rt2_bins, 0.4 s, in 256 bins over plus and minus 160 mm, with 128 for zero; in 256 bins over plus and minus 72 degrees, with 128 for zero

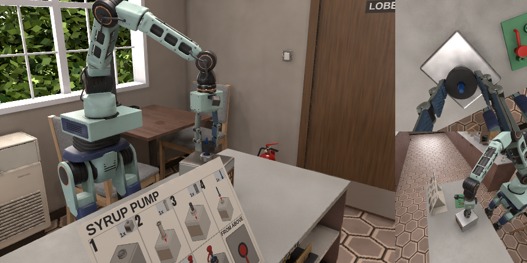R 540 74 211, 0 0 -100, -26 -97 0, 56. Camera 1215 -774 598, -62 73 -30, 77 64 -1

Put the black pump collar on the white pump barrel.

0 129 128 119 128 128 128 169
